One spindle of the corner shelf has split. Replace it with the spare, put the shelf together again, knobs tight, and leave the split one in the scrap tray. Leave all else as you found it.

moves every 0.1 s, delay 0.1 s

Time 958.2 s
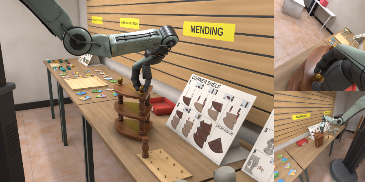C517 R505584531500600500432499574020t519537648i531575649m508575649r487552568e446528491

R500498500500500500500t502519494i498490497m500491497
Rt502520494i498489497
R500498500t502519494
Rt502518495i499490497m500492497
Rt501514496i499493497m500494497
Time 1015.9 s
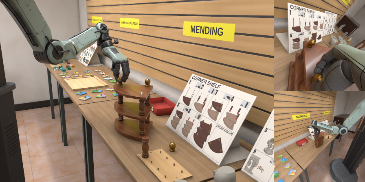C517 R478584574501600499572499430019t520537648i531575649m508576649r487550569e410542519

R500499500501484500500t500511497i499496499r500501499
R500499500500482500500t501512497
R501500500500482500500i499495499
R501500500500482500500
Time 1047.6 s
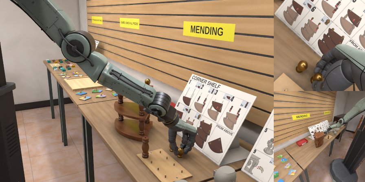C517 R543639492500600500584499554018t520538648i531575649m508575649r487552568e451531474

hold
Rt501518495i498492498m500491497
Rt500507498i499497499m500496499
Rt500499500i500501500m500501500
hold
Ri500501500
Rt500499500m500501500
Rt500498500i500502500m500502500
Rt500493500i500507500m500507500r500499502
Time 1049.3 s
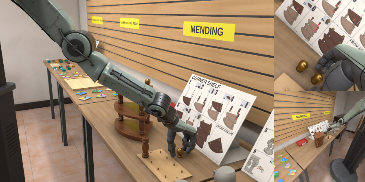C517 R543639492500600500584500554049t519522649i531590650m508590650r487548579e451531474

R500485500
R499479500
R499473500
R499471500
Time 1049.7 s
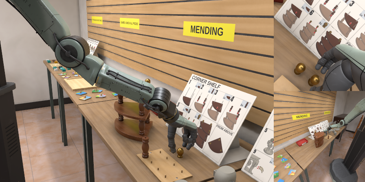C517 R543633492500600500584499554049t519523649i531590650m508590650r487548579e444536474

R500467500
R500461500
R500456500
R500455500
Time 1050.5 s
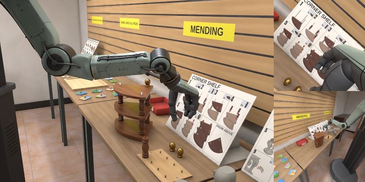C517 R543598492501600500584499553049t519523649i531590650m508590650r487548579e434543474

R495462510500504501500
R492474519500510501500
R490484526500515501500
R489488530500517500500
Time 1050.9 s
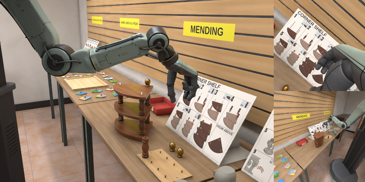C517 R541582496501600500588499547049t519523649i531590650m508590650r487548579e432543477

R488490532500516500500
R487490532500516500500
R488490532500517500500
R489490531500517500500
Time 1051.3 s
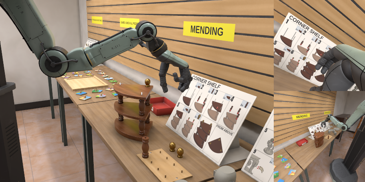C517 R535577510501600500597499523049t519523649i531590650m508590650r487548579e426546484

R489491531500516501500
R488491530500516501500
R488490530500516500500
R488490531500517500500
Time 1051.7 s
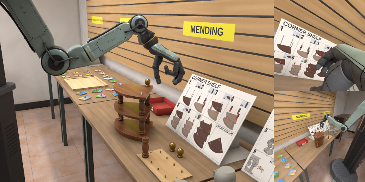C517 R530572524500600500600500496049t519523649i531590650m508590650r487548579e424546491

R488492530500517501500
R489496528500516501500
R490499525500516500500
R489501523499516500500
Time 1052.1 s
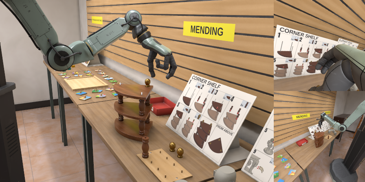C517 R525569537501600501596500470049t519523649i531590650m508590650r487548579e425544500

R489502523500516500500
R491502523500517501500
R491502523500517501500
R491503523500516501500
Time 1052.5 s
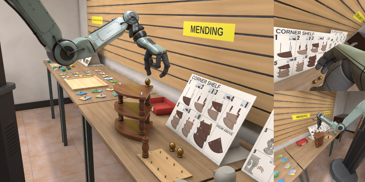C517 R520570547501600500585499447049t519523649i531590650m508590650r487548579e427540509

R490503523500516501500
R491502523500517500500
R491503523500517500500
R492504523500516501500
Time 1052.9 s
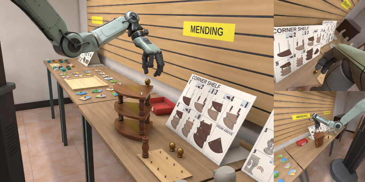C517 R516571557501600500568500426049t519523649i531590650m508590650r487548579e431534519

R493505520500516501500
R495507515500516500500
R497511508500516500500
R499515503500517500500
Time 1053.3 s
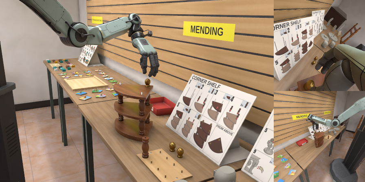C517 R513574566501600500547499412049t519523649i531590650m508590650r487548579e435525529

R500517500500517500500
R500517500501516501500
R500515501501514500500
R500511500500511500500
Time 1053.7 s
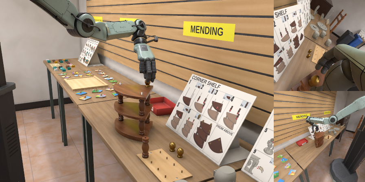C517 R512581566500600499522499403049t519523649i531590650m508590650r487548579e441515534

R500506499500507500500
hold
R500500500
hold
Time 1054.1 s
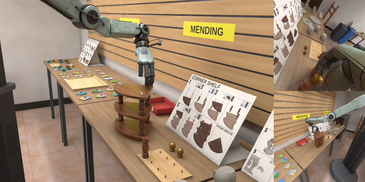C517 R512585566501600499511499401049t519523649i531590650m508590650r487548579e445509537

hold
R500500499t500505500i500495500m500496500
Rt500508500i500492500m500492500
R499499499t500511500i500489500m500490500
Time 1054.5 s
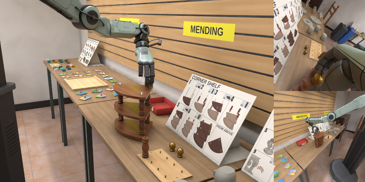C517 R512585566500600500511499401044t519525649i531587650m508588650r487548579e445509537

R499499499t500511500i500489500m500489500
Rt500505500i499494500m500494500
Rt500501500i499495500m500494500
Rt500504498i499497499m500498499
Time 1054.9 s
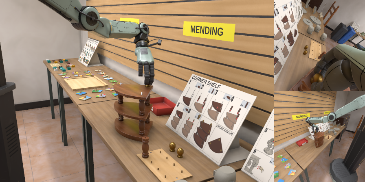C517 R512585566500600500511500401023t519534649i531576650m508577650r487548579e445510537

Rt502518494i499491497m500493496r500500498
Rt503530489i498486495m500488494r500500496
Rt504535486i498484494m499486493
Rt504538484i497482493m499484493r500500496
Rr500500497
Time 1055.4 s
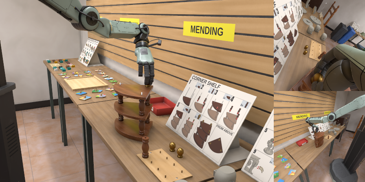C517 R512585566500600500511499401019t520537648i531574650m508574649r487548576e445510537

Rt504536485m500485493r500500497
R500499499500496500500t504534487i498484494m500486494r500501497
R500499499500492500500t504531488i498485494m500487494r500501497
R499499499500487500500t503529489i498486495m500489495r500501497
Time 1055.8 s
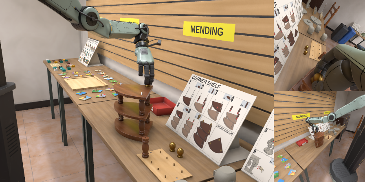C517 R512585566500600499514499401018t519537648i530574650m508574649r487549572e444511536

R499499499500483500500t502526491i498487496m500490496r500501497
R500499499500481500500t502525491i498488496
R500500500500481500500t502524492m499491496r500501498
R500499500500481500500t502523492i498489496r499502499
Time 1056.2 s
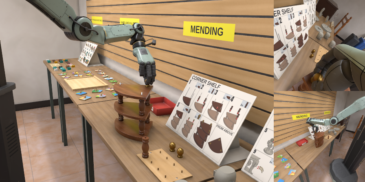C517 R512585566500600500537500407018t520537648i531574650m508574649r487550568e437521531

R500499500500481500500
R500499499500482499500m500491496r500501500
R500499499501482499500t502526491i498487496m500490496
R500500499501481500500
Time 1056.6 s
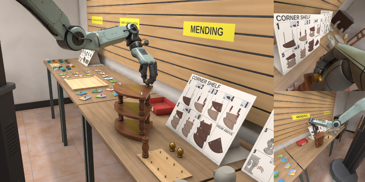C517 R512585566500600499561499421018t520537648i531574650m507574649r486552567e431530525

R500500499500481500500
R500500499500481500500
R500500499500482500500
R500500499500482500500
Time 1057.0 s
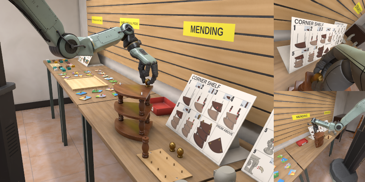C517 R512585566500600500582500442018t520537648i531574650m507574649r486552567e425537518

R501500499501481500500
R501500499501481500500t501525491i497487495
R500500499500482500500
R500500499500482500500
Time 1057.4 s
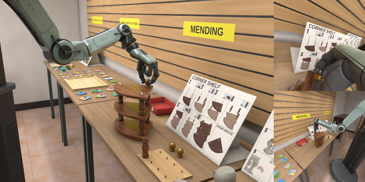C517 R512585566500600500595500468018t520537648i531574650m507574649r486552567e421541512

R500500499501481500500
R500500499501481500500t502526491i498486495
R501500499501482500500t502527490
R501500499500482500500
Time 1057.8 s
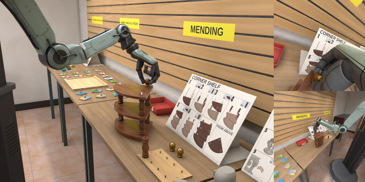C517 R512585566500600500600500496018t520537648i531574650m507574649r486552567e418545506

R500500499500481500500
R501500500501481500500
R501500500501482500500
R501500499501482500500
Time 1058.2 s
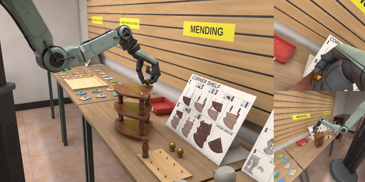C517 R512585566501600500597500525018t520537648i531574649m507574649r486552567e417546502

R501500500500481500500
R501500500500481501500
R501500500501482501500
R501500500501482500500
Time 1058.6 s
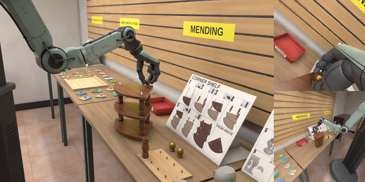C517 R511585566500600500586500551018t520537648i531574649m507574649r486552567e419547499

R501500500500481500500
R501500500500481501500
R501500500501482501500
R501500500501482501500
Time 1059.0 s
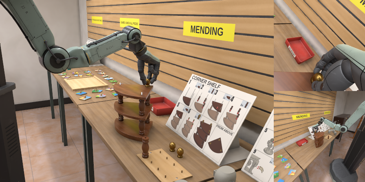C517 R512585566501600500568500574018t520537648i531574649m507574649r486552567e422546498

R501500500500481501500
R501500500500481500500
R501500500500481500500
R501500500500481501500
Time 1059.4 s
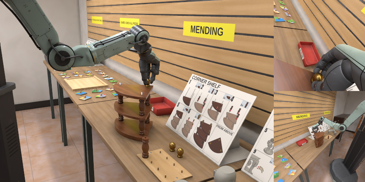C517 R512585566501600500544500590018t520537648i531574649m507574649r486552567e427543498

R501500500500482501500
R501500500500482501500
R501500500500481501500
R500500500500481501500
